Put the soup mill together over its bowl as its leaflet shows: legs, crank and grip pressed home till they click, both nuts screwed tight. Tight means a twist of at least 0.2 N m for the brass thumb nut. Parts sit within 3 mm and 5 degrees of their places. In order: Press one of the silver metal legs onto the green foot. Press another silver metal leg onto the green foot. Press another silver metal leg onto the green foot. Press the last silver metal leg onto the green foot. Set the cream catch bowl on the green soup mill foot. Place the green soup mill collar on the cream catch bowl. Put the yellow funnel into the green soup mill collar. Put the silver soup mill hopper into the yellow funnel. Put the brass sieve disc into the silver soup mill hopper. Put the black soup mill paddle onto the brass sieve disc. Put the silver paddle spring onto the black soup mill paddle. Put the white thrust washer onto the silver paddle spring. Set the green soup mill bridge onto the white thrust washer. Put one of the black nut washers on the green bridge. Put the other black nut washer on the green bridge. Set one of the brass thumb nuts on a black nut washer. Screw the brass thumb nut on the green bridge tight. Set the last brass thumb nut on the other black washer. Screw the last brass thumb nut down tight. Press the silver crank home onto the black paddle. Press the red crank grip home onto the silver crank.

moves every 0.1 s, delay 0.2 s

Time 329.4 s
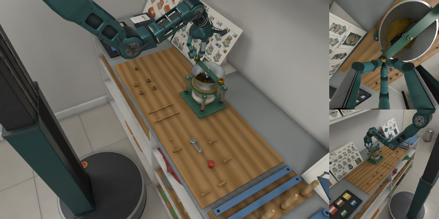C549 R537658467499600500426499433009t500486652i511506653m489506653e468618425

R501500499501443499500i502501501
R501500500501439500500i501501500m500500499
R501500501501438500500
R502499501501438500500i499499499
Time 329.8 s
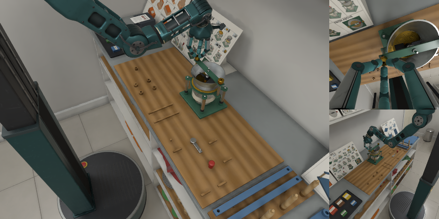C549 R537658466500600499489499401012t500486652i513507654m488507653e476613424

R501499501501443501500
R500499501501449501500
R500499501500458500500
R499499500500475500500
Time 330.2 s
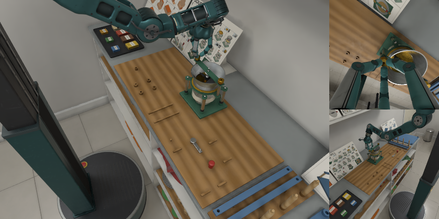C549 R537658467500600500572500431011t500486652i512507653m488507653e488598428

hold
hold
hold
R500504500
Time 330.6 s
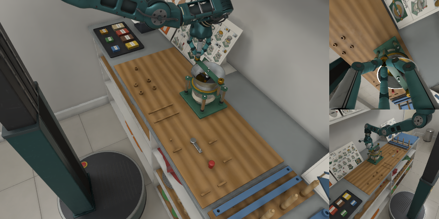C549 R537658467500600500581500442011t500486652i512507653m488507653e491592430

R501508500500504500500
R500507500500519500500
R500507500500537500500
R500507500500548501500
R499507500500556501500
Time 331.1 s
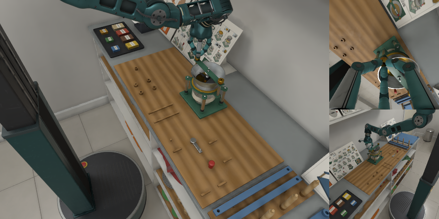C549 R537658467501600500563499422010t500486652i511506652m488507652e488599428

R499507500500561500500m500500501
R498506500500562500500
R498506501501562500500
R499506501501563500500i502501502
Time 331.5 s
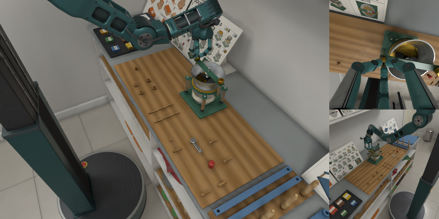C549 R537658466500600499495499400009t500486652i510506652m489507652e476613424

R500504502501551499500i502501502
R500501502500527499500i503502502m499501502
R500499501500497500500
R500499500500467500500
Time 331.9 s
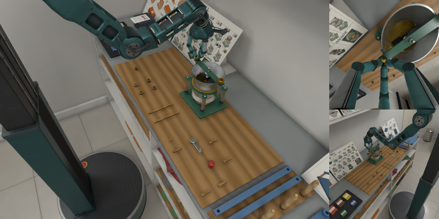C549 R537658467500600500426500433010t500486652i511506653m489506653e468618425

R500500499500447500500
R500500499500440500500
R501500499500439500500i500500499m499501500
R501500500501438500500i499499499
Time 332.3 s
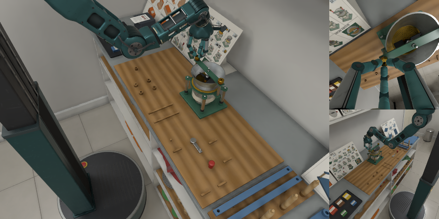C549 R537658467500600499470499405011t500486652i513507653m489506653e475614424

R500500501501440501500m499500499
R500500501500446501500
R500500500500452501500
R500502500500469501500
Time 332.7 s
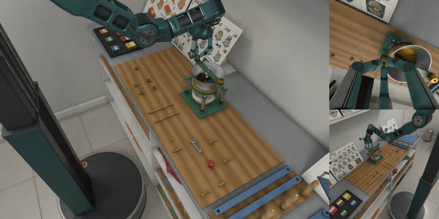C549 R537658467500600500562499421011t500486652i512507653m488507652e487600428

R499506500
R500506500500513500500
R500506500500534500500
R499506501500547500500m498501502
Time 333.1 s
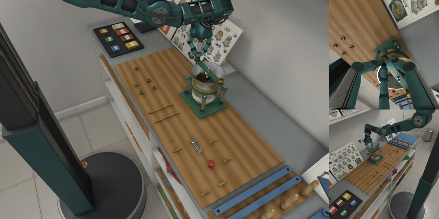C549 R537659467500600500580500440011t500486652i512507653m489506651e491593430

R499506501500555500500t500503499i496497498m501499500
R499506501500560500500t500506497i492495495m505497497
R499506501501563500500i493496496
R499505501501563499500
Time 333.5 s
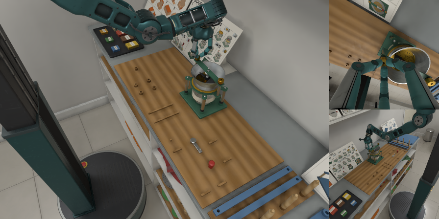C549 R537659466500600499523499403009t500487652i511506652m489506651e479609424

R499505500500563499500t500506498i491495496m503498499
R499503501500555500500t500507497i490494495m503498499
R500500501501533500500
R500497501501505500500t500506497i491495495m501500500
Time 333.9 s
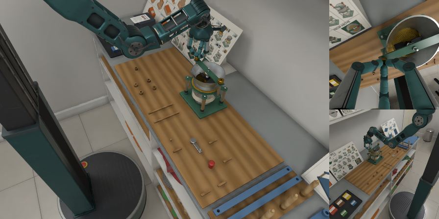C549 R537659466500600499432499426004t500488652i511506652m495503648e469618425

R500497501500473500500t500505498i493496496m499501501
R500497501500450500500t500504498i494496497m497501501
R499497501501440500500t500503499i495497498m497502502
R499499500501439500500t500497502i503502502m494504504
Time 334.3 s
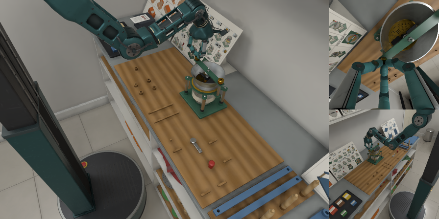C549 R537658467499600499456499410001t500489651i509505651m495503649e472616424

R501500500501439500500t500497502i504502502
R502500500501440500500
R501500500501445500500t500499500
R501500500500450500500
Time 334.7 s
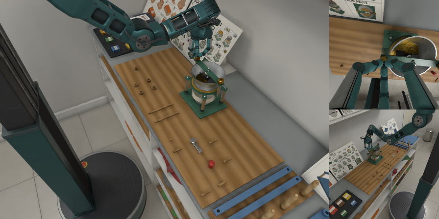C549 R537658467500600499532499405008t500487652i511506652m489506652e483605426

R500502500500464501500
R499505500500484501500
R499507500500509500500
R499506500500530500500
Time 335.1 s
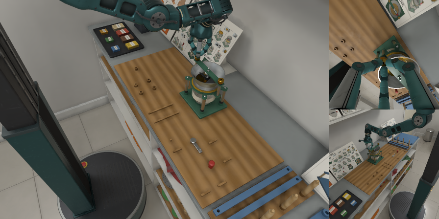C549 R537658467500600500581500442009t500487652i511506652m489506652e492590430

R499506501500544500500
R499506501500554500500m498501502
R499506501500560500500t500501500
R499506501501563500500m497502502
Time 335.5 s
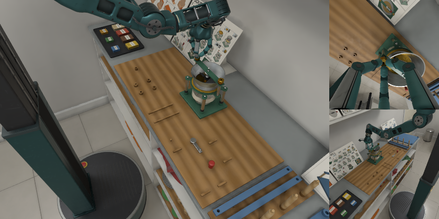C549 R537659466500600499538499407009t500486653i511507652m490506651e483605426

R499506501501563500500
R500506501500563500500
R500505502500559499500
R500502502501538499500m496502503
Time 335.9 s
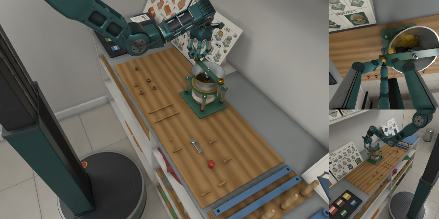C549 R537659466499600499451499413009t500487653i511507652m490506651e471616424

R500498501501511499500
R501498501500479500500
R500499500500453500500
R500499500501441499500m501499499
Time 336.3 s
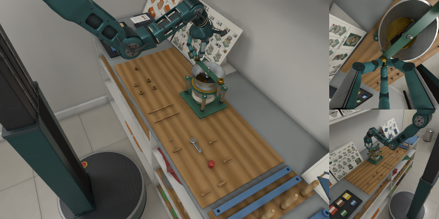C549 R537658467499600499435499424011t500487653i512507653m487508654e469618424

R500499500501438499500
R501499500501438500500
R502500500501439501500m501499499
R501500501501444501500
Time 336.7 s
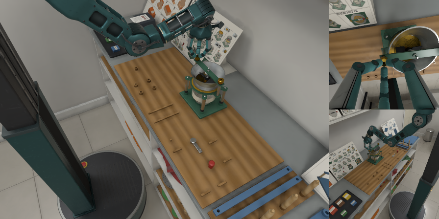C549 R537658467500600499517499401011t500487653i512507653m487507653e479610424

R500499501500450500500
R500501500500461500500
R499505500500480501500
R499507500500503500500
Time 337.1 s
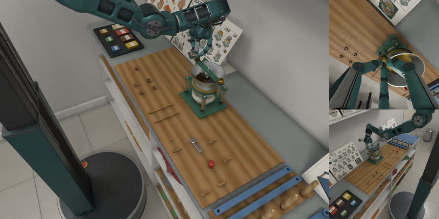C549 R537658467500600500578500437010t500487653i512507653m488507652e490593430

R500506500500526500500
R500506501500542500500
R500506501500552500500
R500506501500559500500m499501502
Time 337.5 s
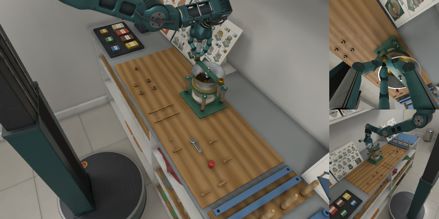C549 R537659466500600499558499419010t500487653i512507653m489506651e487600427

R500506501501562500500
R500506501501563500500m498501502
R499506501500563500500
R500506501500562499500
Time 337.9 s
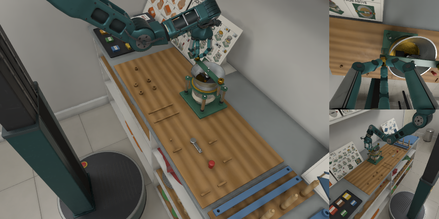C549 R537659466499600499476499403010t500486653i512507653m489506652e475614424

R500503502501543498500
R500499502501519499500
R501498501m497502503
hold
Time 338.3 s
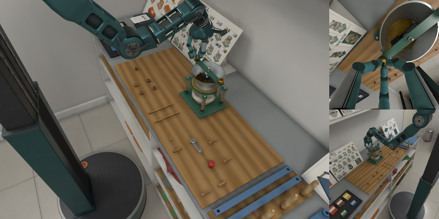C549 R537659467500600500426500433009t500487653i512507653m490506652e468618425

Rm499500500
Rm501500499
hold
R500500501
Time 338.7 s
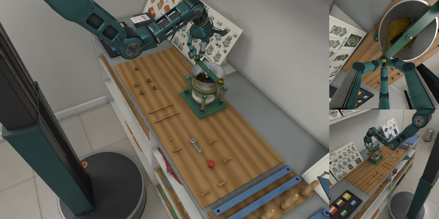C549 R537658467499600500425500434011t500487653i512507653m488507653e468618425

hold
R501500501
hold
hold
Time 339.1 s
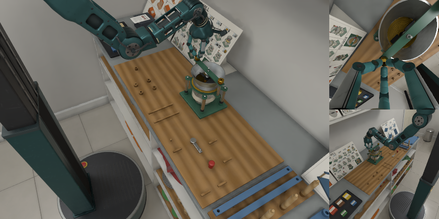C549 R537658467499600500425500434010t500487653i512507653m488507653e468618425

R499500500500475500500
R500500500500450500500
R502499500500439500500
R501500500500439500500
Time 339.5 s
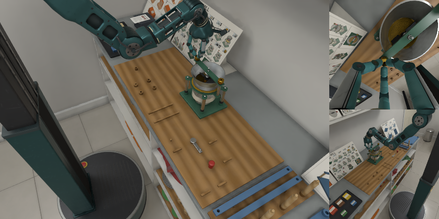C549 R537658467499600500442499418010t500487653i512507653m488507653e471617424

R501500500501438500500
R501499500501439501500
R500499500501445501500
R500499500501451501500
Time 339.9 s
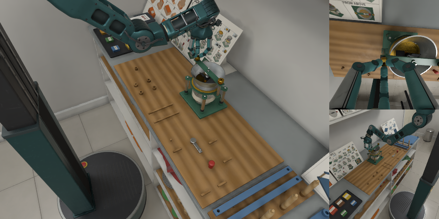C549 R537658467501600499528499404010t500487653i512507653m488507653e483605426

R500501500500461500500
R499504501500478500500
R499507501500500500500
R500507500500523500500
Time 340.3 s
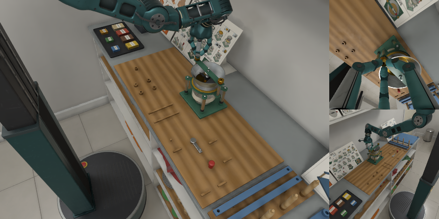C549 R537658467500600500581500441010t500487653i512507653m488507652e491591431

R500507500500539501500
R500506501500550501500
R499506502500557500500
R499506501500562499500
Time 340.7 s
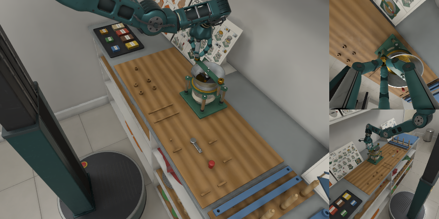C549 R537659466500600499554500416010t500486653i512507653m489506652e485603426

R499506502501563499500
R499506502501563499500
R500506502501563500500
R500503503501547499500m498501502
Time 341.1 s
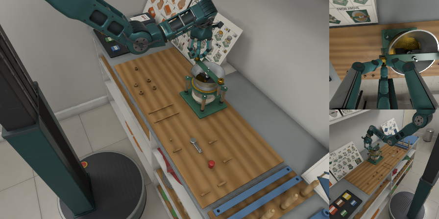C549 R537659466499600499470499405010t500487653i512507653m489506652e472616424

R501499503501523499500
R501498502500491499500
R501498501500462499500m497502502
R500499500501445500500
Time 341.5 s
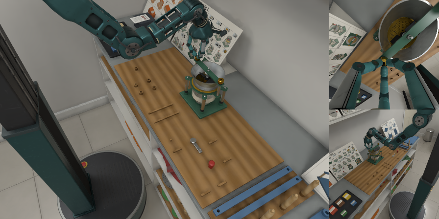C549 R537658467499600500427499432010t500487653i512507653m489506653e469618425

R500500499501439500500m499501500
R501500499501438500500
R501499500501438500500m501499499
R501499501501443501500
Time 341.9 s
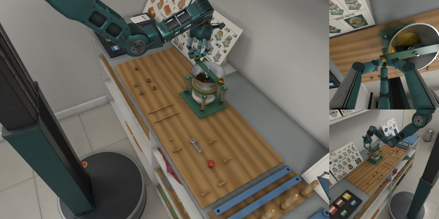C549 R537658467500600499508499400011t500487653i512507653m487507653e478611424

R500499501500449501500
R500500501500455500500
R499503501500471500500
R499506500500491500500
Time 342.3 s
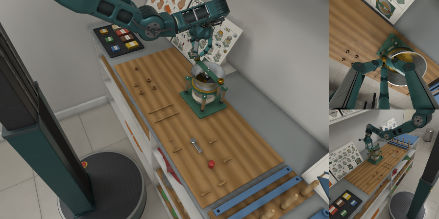C549 R537658467500600500570500428010t500487653i512507653m488507653e490594430

R500507500500515500500
R500506500500534500500
R500506501500546501500
R500506501500554500500
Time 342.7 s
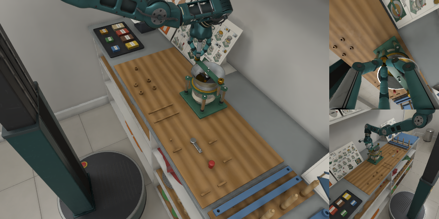C549 R537659467500600499571499430009t500487653i512507653m490506651e488597428

R499506501501560500500m498501502
R499506501501563500500
R499506501501564500500t500499500m497502502
R499506501500563499500m496502503
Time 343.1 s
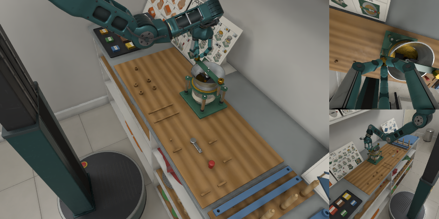C549 R537659467500600499501499400008t500487652i512507653m491505651e477612424

R499504502500556499500m495503503
R500500502501533499500
R500497503501512499500m494504504
hold
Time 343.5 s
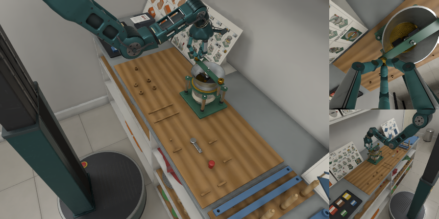C549 R537659467499600500428499431008t500487652i512507653m491505651e468618425

Rm496503502
hold
R499500500m499501500
Rm502499498
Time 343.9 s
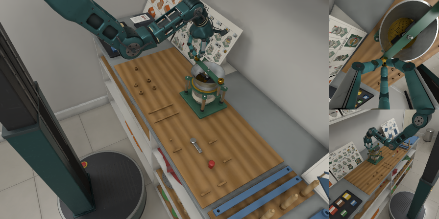C549 R537658467500600500425500434013t500486652i512507653m486508654e468618425

Rm503498498
R501500499
hold
hold
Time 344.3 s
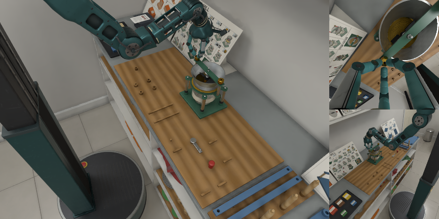C549 R537658467500600500425500434012t500486652i512507653m487507653e468619425

hold
R499500500500475500500t500496500i503502500m497502500
R500500500499450501500t500491500i508505500m492505500
R501500499500440500500t500490500i509505500m491505500
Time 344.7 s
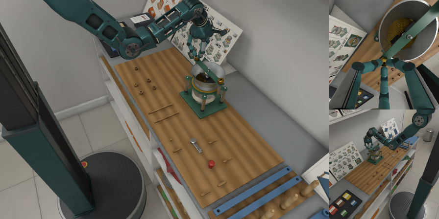C549 R537658467500600500427500431011t500486652i512507653m488507653e469618424

R502500499501439500500
R501500500501438501500
R501499501501439501500
R500499501501445501500
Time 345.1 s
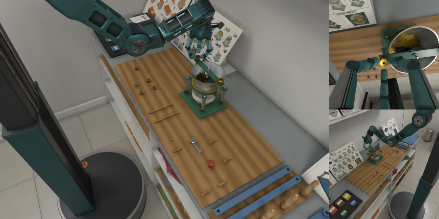C549 R537658466500600499505499400031t500476652i520512653m479512653e480609424

R500499501500451500500
R500501500500461500500
R499506500500478500500
R499510500
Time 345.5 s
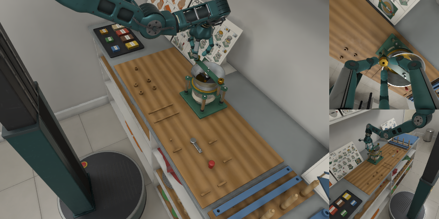C549 R537659467500600500577500437033t500475652i521512653m479512653e491593430

R500509500
R500506500
R500503500
hold
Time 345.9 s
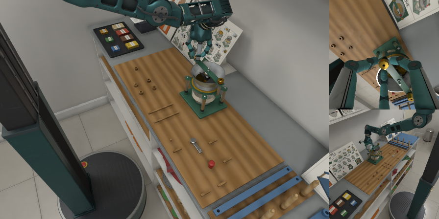C549 R537662467500600500581500442033t500475652i521512653m479512653e492589431

hold
Rt500504500i496498500m504498500
Rt500510500i491495500m509495500
Rt500502500i497498499m503498499
Rt500507496i489494494m511494494
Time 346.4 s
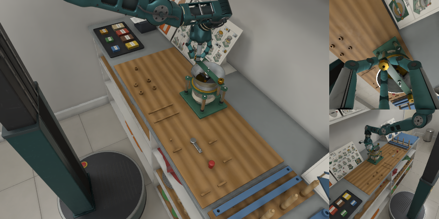C549 R537662467500600500581500441028t500478652i519511653m480511653e492589431

Rt500515492i482489488m519489488
Rt500520489i476486484m525486483
Rt500519490m524486484
R500499499
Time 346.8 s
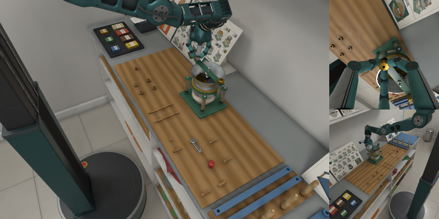C549 R537663467500600500581500441019t500482651i515508651m484509651e492589431

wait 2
R501499499500514500500
R500499499500528500500
R500499499500536500500
R500499499501540500500
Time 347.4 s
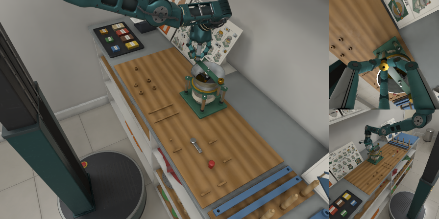C549 R537663467500600499573500431018t500482651i514508651m484509651e489597429

R500499500501542500500
R499499500500542500500
R499499500500532500500
hold
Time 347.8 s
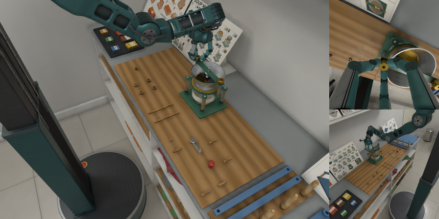C549 R537663467499600500523500403018t500482651i514508651m484509651e480610424

R499499500500504500500
hold
hold
R499499500500513499500
